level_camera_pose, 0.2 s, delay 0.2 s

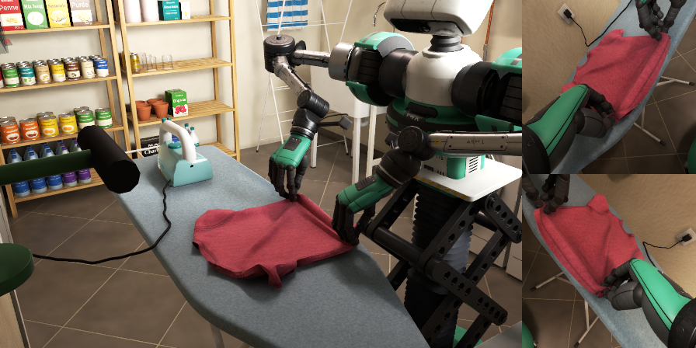R 68 481 1032, 0 100 -1, -62 -1 -78, 0, tips 15 47 121, 24 57 126, 4 56 124, -12 51 122, -28 53 109. L 178 481 833, 1 100 1, 100 -1 0, 0, tips 15 -45 122, 21 -58 125, 4 -56 124, -12 -52 122, -28 -54 110. Base. Camera 1388, -1 38 92, 100 2 0
R517620508500600499438499422000t500500500i500500500m500500500r500500500l500500500 L544620458501600501600499500000t500500500i500500500m500500500r500500500l500500500 B500500500

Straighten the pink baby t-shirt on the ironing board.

R517621508500600500438500421022t499479503i497509500m500509501r500513500l500513500 L545621458501600501600499500023t500518503i500492500m500490501r500487500l500488500
